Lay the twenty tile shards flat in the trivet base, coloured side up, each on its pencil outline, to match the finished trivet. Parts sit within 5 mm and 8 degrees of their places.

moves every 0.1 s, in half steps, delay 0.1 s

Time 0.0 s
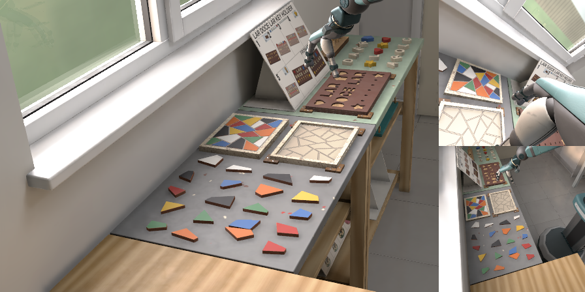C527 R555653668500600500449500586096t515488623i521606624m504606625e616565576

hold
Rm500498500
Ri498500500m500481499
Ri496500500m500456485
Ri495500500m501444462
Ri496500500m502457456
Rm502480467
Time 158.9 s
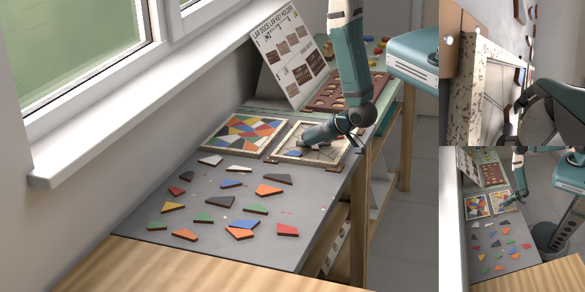C527 R549716674499569572400500499010t517528606i518563608m506543568e569589648

R501500502484510500500t500502499
R500500503480514501500t500501499
R501500504476516503500
R501500504476518503500
R501500504476518503500i500497499
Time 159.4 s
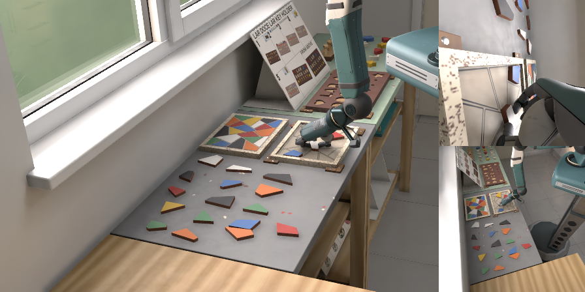C527 R550716674506581558401499512010t518528606i518563608m506543568e570584649

R501500504477520504500
R500500503478520506500
R500500503480520504500
R501500504481522506500
R503500503480522507500
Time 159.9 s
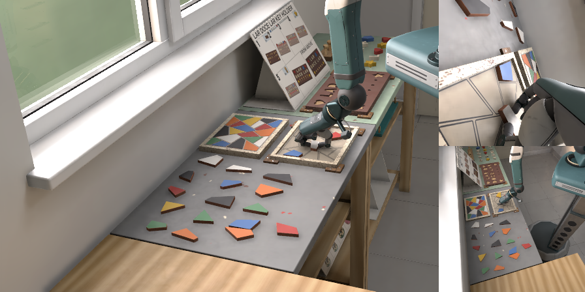C527 R550717674512592538405500530010t518528606i518563608m506543568e571579650

R501500502481522506500
R501500502482522507500
R501500502484522509500
R501500502485520507500
R501500502490516506500
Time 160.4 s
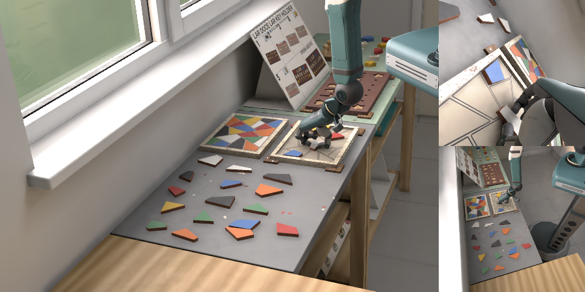C527 R550717673511597520413500550010t518528606i518563608m506543568e572577651

R500502500491512505500
R500502500495508504500
hold
R500500500500500500500
hold
hold
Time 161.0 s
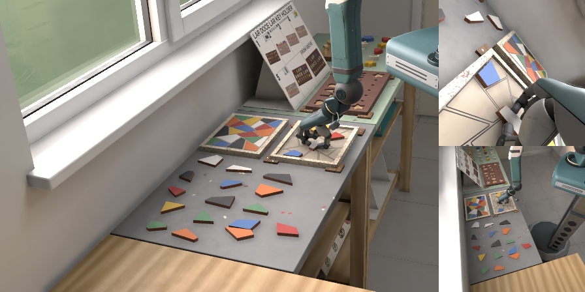C527 R550717673509599514417500556010t518528606i518563608m506543568e573577651

hold
R501496502
R501494502
R500492500
R500488500
R503482503
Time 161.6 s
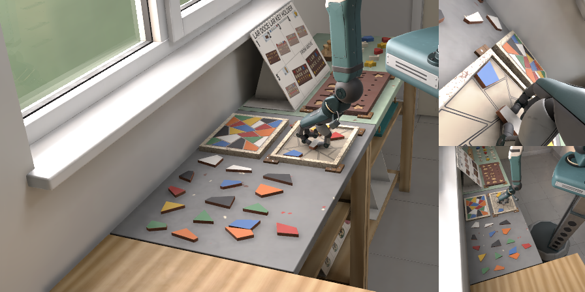C527 R550716673509599514417500556010t518528606i518563608m506543568e573576651

R510480515500504500500
R517484525500508500500
R526490536500510500500
R531496542500512500500
R532500546500512500500
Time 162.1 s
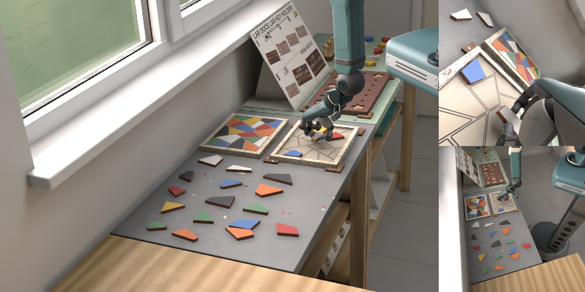C527 R554712678510599514420500560010t518528606i518563608m506543568e576572654

R531500545500512500500
R528500542500510500500
R524502534500508500500
R518506524500506500500
R512510516500504500500
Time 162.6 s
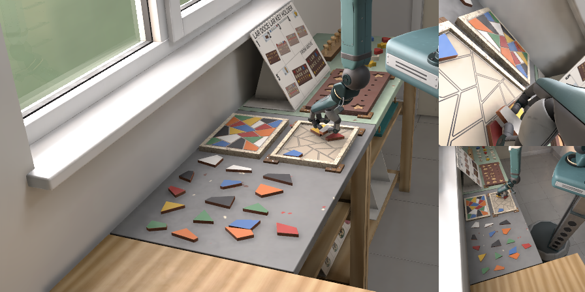C527 R561712689511599512427500568010t518528606i518563608m506543568e583572659

hold
R503502503
hold
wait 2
R500502500
R499506498
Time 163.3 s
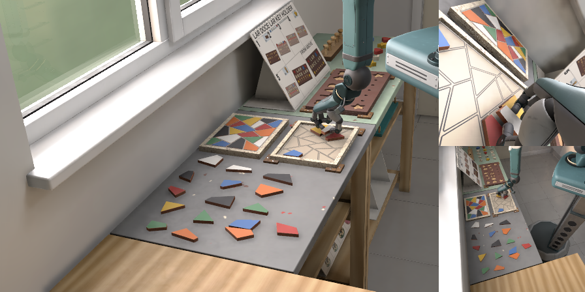C527 R563714691512599512428500570010t518528606i518563608m506543568e585573660

R499506498
R500504500
hold
hold
hold
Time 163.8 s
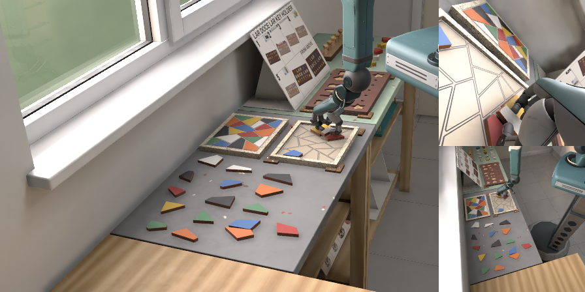C527 R562715691512599512428500570010t518528606i518563608m506543568e584575660

Rt499500500i500498499
Rt500499500i500499500
Rt500498500i500502500
Rt500496500i500504500
hold
Rt500499500i500504500m500500502
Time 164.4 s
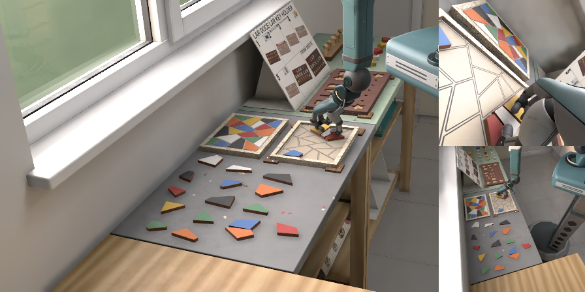C527 R562715691512599512428500570014t517526606i518565608m506543568e584575660

Rm500500504
Rm500500505
Rm500500504
Rm500500503
R500496500
